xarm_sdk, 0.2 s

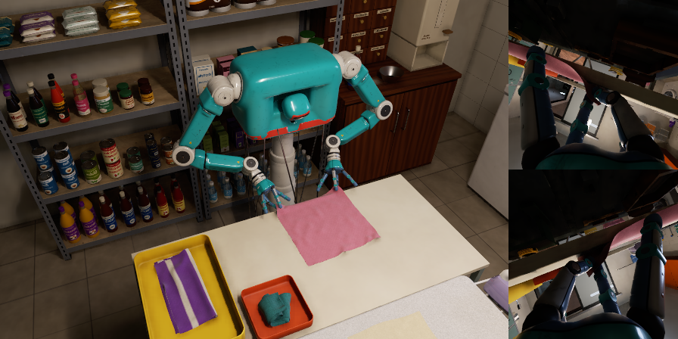R 282 -145 25, 83 28 -48, 32 47 82, 0, tips 0 -6 125, 85 0 117, 0 7 128, -83 0 118. L 271 144 19, 82 -30 -49, -31 49 -82, 0, tips 0 6 125, 83 0 119, 0 -6 128, -85 0 118. Base. Camera 1444 -677 1307, -72 26 -64, 36 93 -2
right.set_servo_cartesian([282.2, -145.3, 24.8, 120.6, 17.5, 118.7])
right.set_gripper_position(0)
right.move_thumb(0.0, -5.8, 125.2)
right.move_index(85.3, 0.0, 117.3)
right.move_middle(0.0, 7.0, 128.1)
right.move_ring(-83.0, 0.0, 118.2)
left.set_servo_cartesian([271.2, 144.1, 18.6, -120.8, 17.8, -120.5])
left.set_gripper_position(0)
left.move_thumb(0.0, 6.0, 125.2)
left.move_index(82.8, 0.0, 118.6)
left.move_middle(0.0, -5.8, 127.6)
left.move_ring(-84.7, 0.0, 117.6)
base.move(0.0, 0.0, 0.0)

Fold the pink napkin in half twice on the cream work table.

right.set_servo_cartesian([283.9, -146.3, 43.6, 124.2, 16.6, 118.5])
right.move_thumb(0.0, 7.7, 117.6)
right.move_index(85.3, 0.0, 117.4)
right.move_middle(0.0, -14.0, 117.3)
right.move_ring(-78.3, 0.0, 120.3)
left.set_servo_cartesian([275.1, 145.6, 39.5, -124.2, 16.4, -119.8])
left.move_thumb(0.0, -6.3, 118.3)
left.move_index(79.2, 0.0, 119.9)
left.move_middle(0.0, 13.8, 117.3)
left.move_ring(-83.0, 0.0, 118.5)
